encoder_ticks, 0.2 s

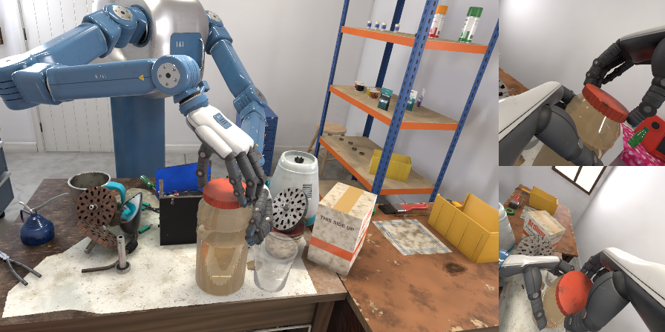R joints 50 67 -42 96 70 -65 10, 777 -514 1047, 0 0 -100, 98 21 0, 104, tips 21 5 177, 30 131 178, 6 130 178, -18 127 173, -39 129 154. L joints 54 -14 -75 49 0 -7 121, 781 -504 947, -5 -94 -35, -99 10 -13, 133, tips 21 12 176, 30 -146 177, 5 -138 178, -18 -134 172, -39 -135 152. Torso joints 429. Camera 1169 -1088 1436, -46 78 -43, 83 54 10
2620,2808,1575,3135,2845,1304,2158,104,21,5,177,30,131,178,6,130,178,-18,127,173,-39,129,154,2662,1888,1196,2606,2046,1969,3419,133,21,12,176,30,-146,177,5,-138,178,-18,-134,172,-39,-135,152,429

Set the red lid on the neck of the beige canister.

2623,2797,1563,3183,2691,1240,2419,89,22,24,177,29,119,179,6,123,178,-18,127,173,-39,129,154,2659,1887,1199,2606,2043,1968,3418,118,21,-22,181,29,-127,182,6,-122,178,-18,-134,172,-39,-135,152,429
